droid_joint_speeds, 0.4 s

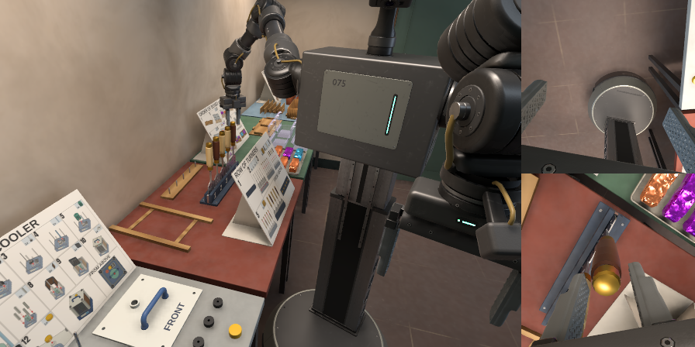R joints 54 147 -124 103 -31 19 164, -176 -656 267, 0 0 -100, -89 45 0, 39. L joints 129 21 -129 85 -71 38 147, 581 252 465, 0 0 -100, 0 -100 0, 110. Torso joints 837. Camera 917 219 747, -74 -48 -47, -56 83 3

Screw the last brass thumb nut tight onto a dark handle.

[-0.28, 0.01, 0.01, 0.06, 0.22, 0.14, 0.10, 0.65, 0.00, 0.00, 0.00, -0.01, 0.00, 0.00, -0.01, 0.00, 0.000]
